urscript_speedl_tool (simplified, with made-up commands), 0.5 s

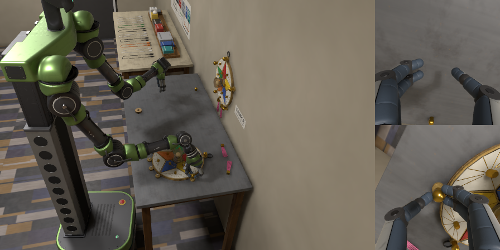R 79 1266 1096, 0 100 0, -84 0 55, 14, tips 0 -16 144, 12 15 146, -12 16 146. L -146 1225 1864, -1 100 0, -38 0 93, 49, tips 0 33 145, 12 -33 147, -12 -32 146. Base. Camera 2110, 2 64 77, 100 -4 0

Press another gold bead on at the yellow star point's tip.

right: speedl(in_tool([-0.002, 0.002, 0.004, 0.00, 0.00, 0.00]), a=5)
right: rq_move(254)
right: set_thumb([0.000, 0.000, 0.000])
right: set_index([0.000, 0.000, 0.000])
right: set_middle([0.000, 0.000, 0.000])
left: speedl(in_tool([0.000, 0.000, 0.000, 0.00, 0.00, 0.00]), a=5)
left: rq_move(155)
left: set_thumb([0.000, 0.000, 0.000])
left: set_index([0.000, 0.000, 0.000])
left: set_middle([0.000, 0.000, 0.000])
set_base([0.000, 0.000, 0.000])
